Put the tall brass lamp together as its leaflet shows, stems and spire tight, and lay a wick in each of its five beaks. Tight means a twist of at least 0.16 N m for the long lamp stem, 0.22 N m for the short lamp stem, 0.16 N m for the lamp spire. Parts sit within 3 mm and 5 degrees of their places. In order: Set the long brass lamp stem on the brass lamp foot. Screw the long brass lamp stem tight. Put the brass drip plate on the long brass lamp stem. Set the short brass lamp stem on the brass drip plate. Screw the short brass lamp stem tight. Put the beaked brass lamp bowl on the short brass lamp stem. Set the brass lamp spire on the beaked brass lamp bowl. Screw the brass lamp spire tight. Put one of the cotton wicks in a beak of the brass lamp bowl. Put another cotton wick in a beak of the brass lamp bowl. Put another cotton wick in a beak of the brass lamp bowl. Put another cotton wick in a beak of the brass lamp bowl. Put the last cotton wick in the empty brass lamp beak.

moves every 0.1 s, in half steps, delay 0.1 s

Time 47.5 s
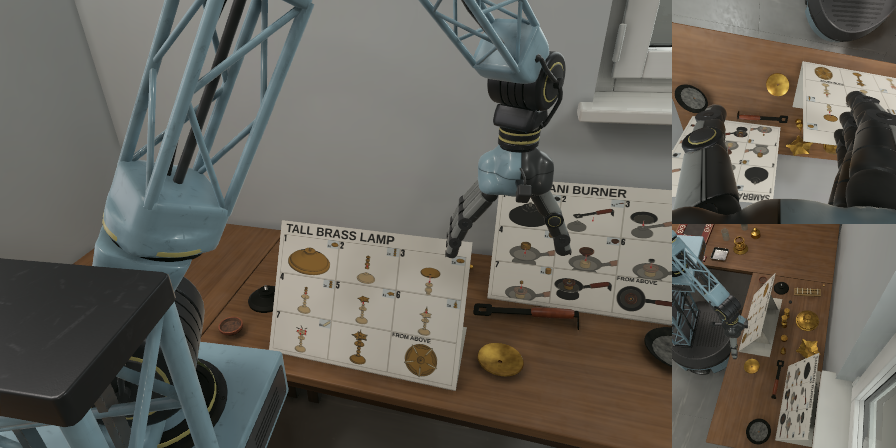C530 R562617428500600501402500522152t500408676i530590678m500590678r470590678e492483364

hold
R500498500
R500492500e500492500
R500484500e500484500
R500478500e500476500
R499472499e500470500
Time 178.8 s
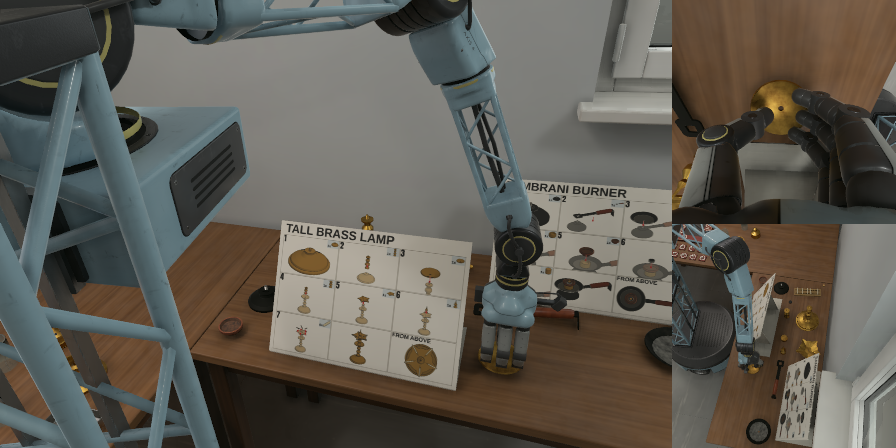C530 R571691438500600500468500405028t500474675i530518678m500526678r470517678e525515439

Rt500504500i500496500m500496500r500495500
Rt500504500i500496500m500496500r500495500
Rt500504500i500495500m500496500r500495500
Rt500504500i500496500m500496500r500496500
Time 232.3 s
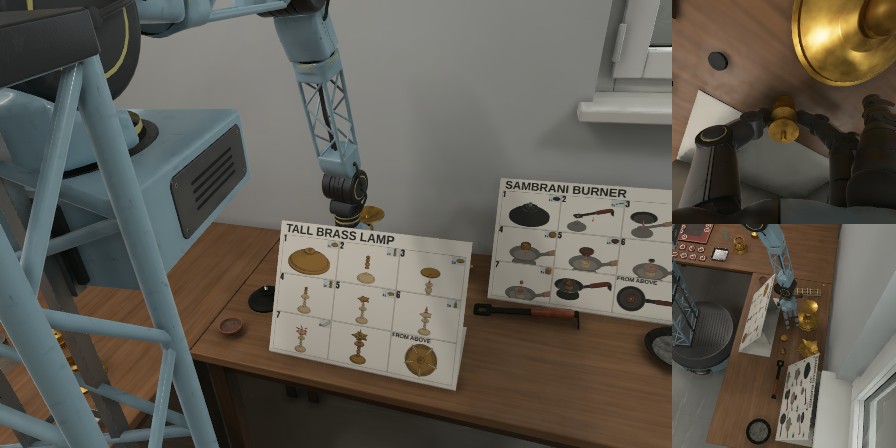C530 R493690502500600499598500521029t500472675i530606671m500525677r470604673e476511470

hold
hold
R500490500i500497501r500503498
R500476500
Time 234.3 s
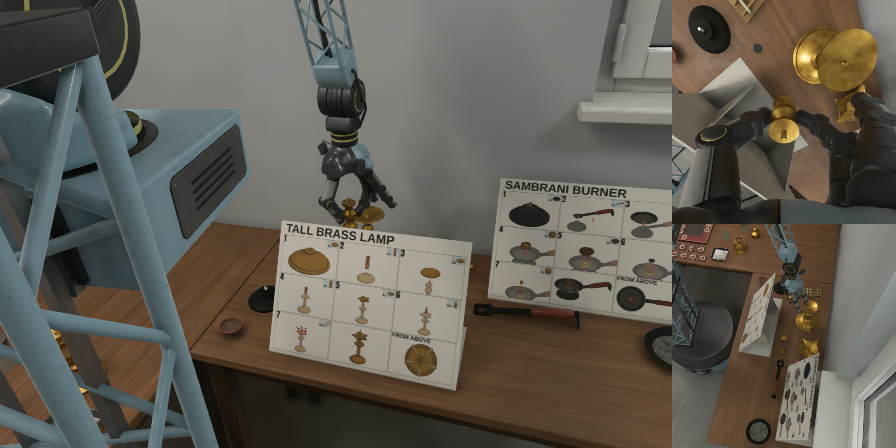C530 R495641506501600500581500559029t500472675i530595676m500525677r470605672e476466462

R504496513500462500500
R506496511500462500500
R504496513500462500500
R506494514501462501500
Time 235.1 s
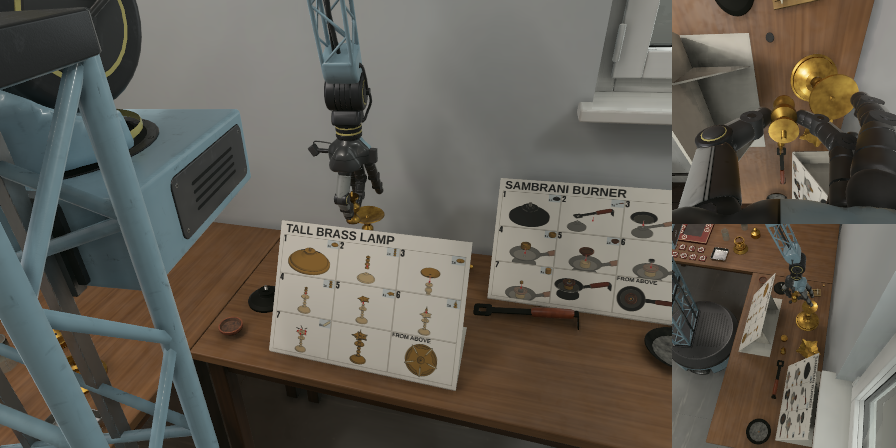C530 R497640512500600499537501593029t500472675i530595676m500525677r470605672e483468460

R507494513500462500500
R506496511501462501500
R504496513501462501500e527508490
R506496514500462500500
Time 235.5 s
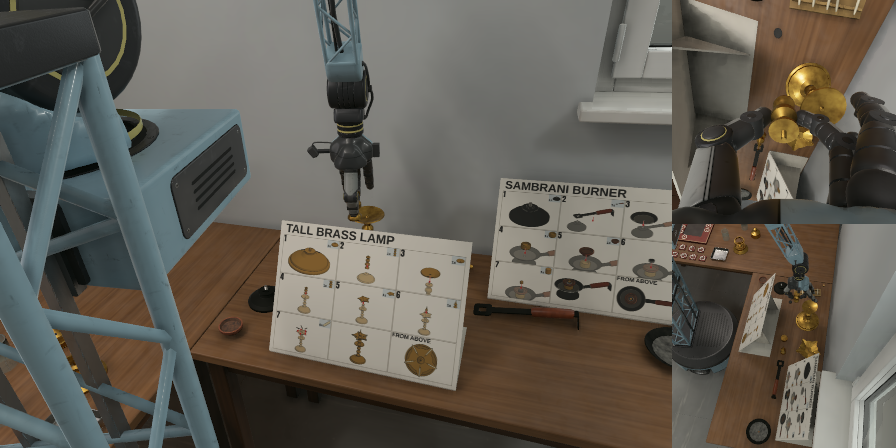C530 R498639515500600499509501600029t500472675i530595676m500525677r470605672e487470458

R506496514500462500500
R504496513500462500500
R506496511500462500500
R506496511501462501500
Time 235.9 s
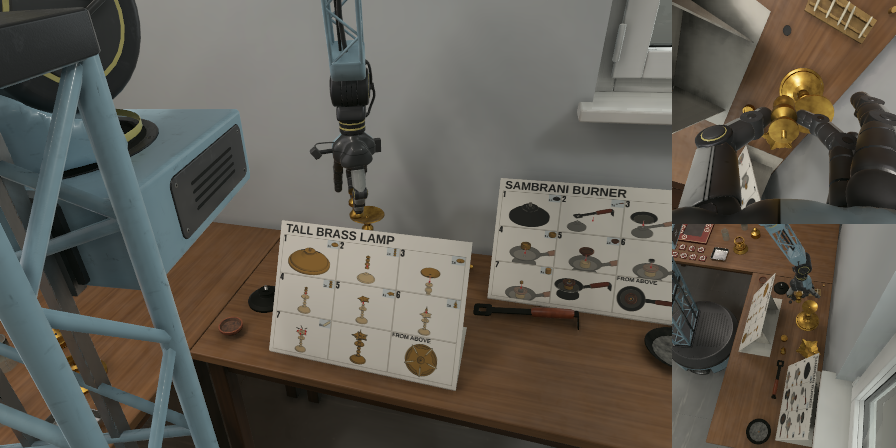C530 R500639518500600499480501598029t500472675i530595676m500525677r470605672e492472457

R506496511501462501500
R507494513500462500500
R504496513501462499500
R503498511500464500500
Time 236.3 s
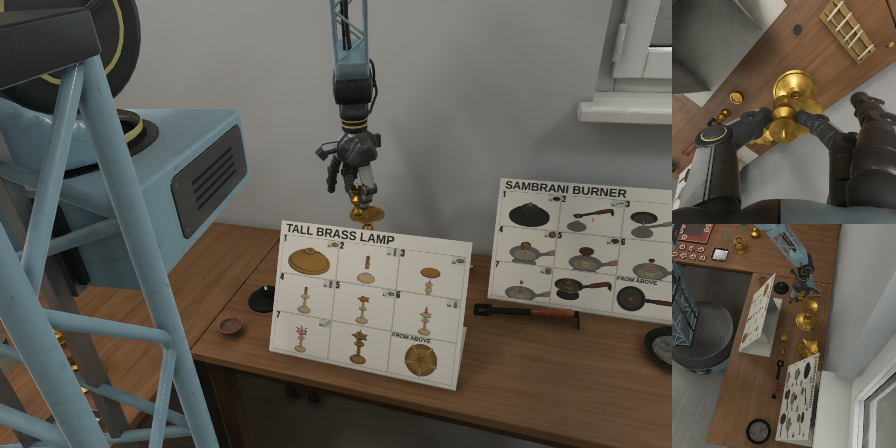C530 R501639521500600500453500588029t500472675i530595676m500525677r470605672e496474455

R504500510500464500500
R504498510501462501500
R503500511501462501500
R504500510500462500500
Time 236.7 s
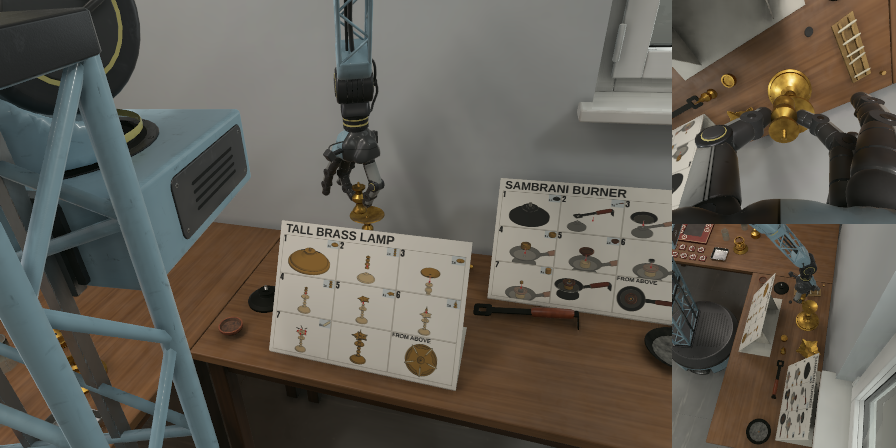C530 R502639523500600500431500572029t500472675i530595676m500525677r470605672e499477454

R504500510500462500500e520518491
R504498510500462500500
R506498508500462500500
R504498513500462500500
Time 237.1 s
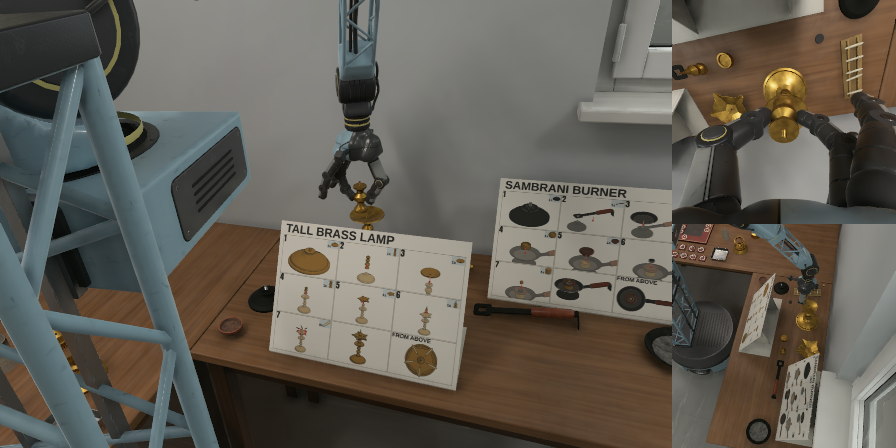C530 R503640525500600500413500550029t500472675i530595676m500525677r470605672e503480452

R503500511500462500500
R503500511501462501500
R504500510503462500500
R504498510501462499500
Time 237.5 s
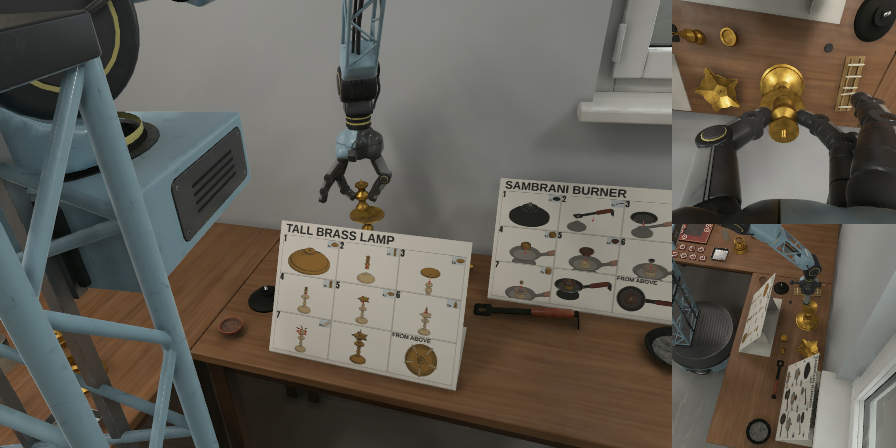C530 R503640527500600500403500523029t500473675i530595676m500525677r470605672e506484451

R504498510500462500500
R503500511500464500500
R504500510500464500500
R504498510500462500500
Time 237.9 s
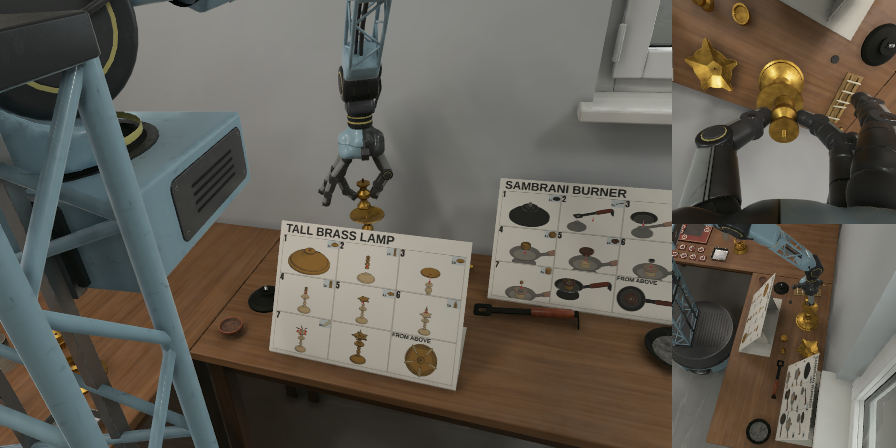C530 R504640530500600500400500495029t500472675i530595676m500525677r470605672e509487450

R504498510500462500500
R504500510501462501500
R503502511501462501500
R506502508500462500500e514522494
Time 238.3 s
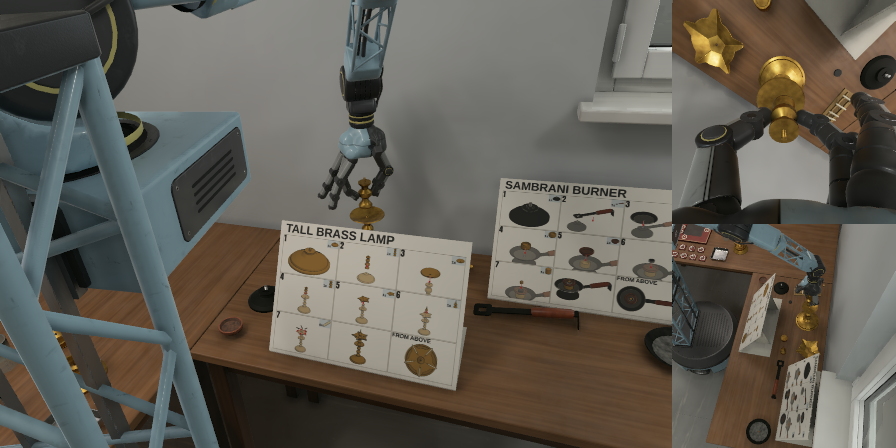C530 R505640532499600500406499467029t500473675i530595676m500525677r470605672e511491449

R503508508500466500500
R503516506501472499500
R500514503501484499500
hold
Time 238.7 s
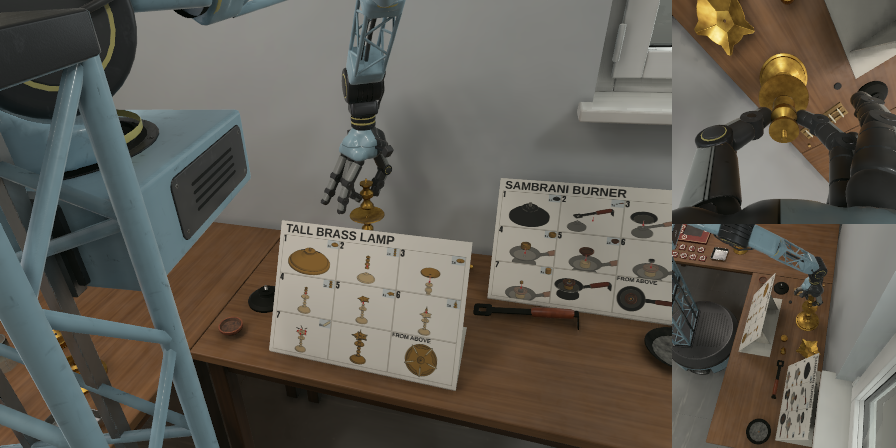C530 R506643534499600500417499445029t500473675i530595676m500525677r470605672e513496449

hold
R500496500500500500500
hold
hold
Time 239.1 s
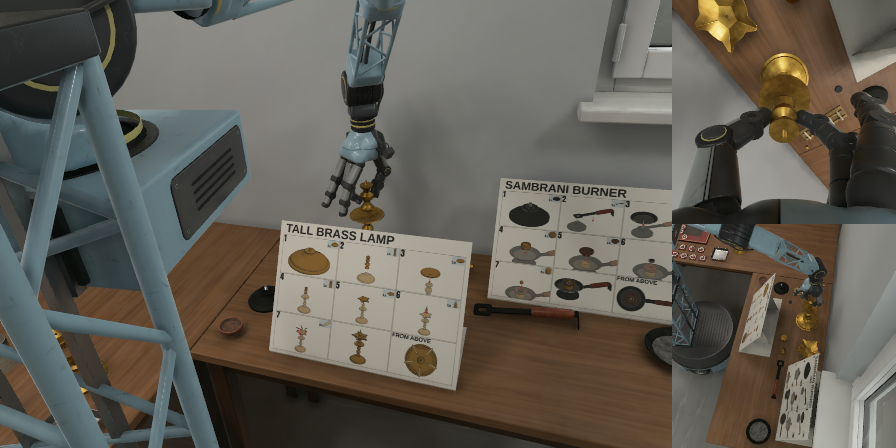C530 R506644534500600500418500442029t500473675i530595676m500525677r470605672e513496449

R499504499500496500500
R499510499500492500500
R500508500
hold
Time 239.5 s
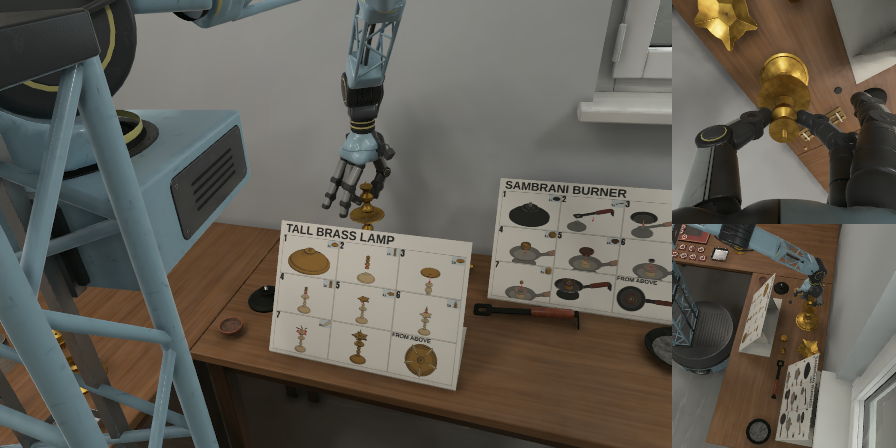C530 R506645534500600500420499440029t500473675i530595676m500525677r470605672e513498449

hold
hold
R501498499
hold
hold
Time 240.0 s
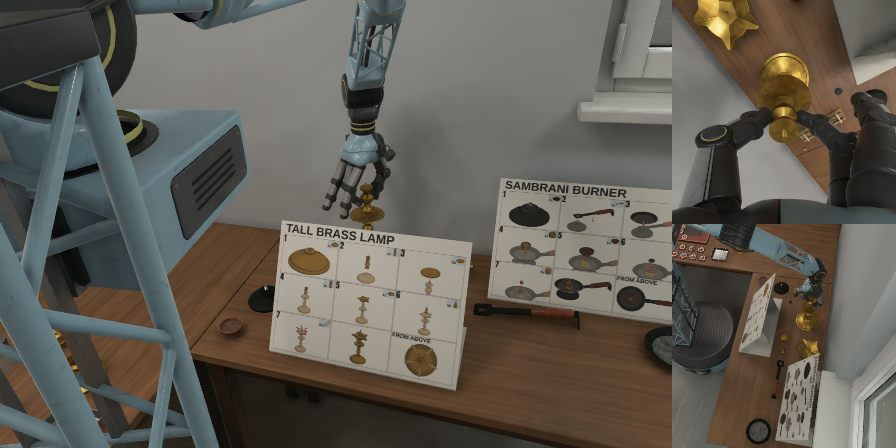C530 R506645534500600500420500440029t500473675i530595676m500525677r470605672e513498449

R499498499
R499502499
R499506499
R499508499
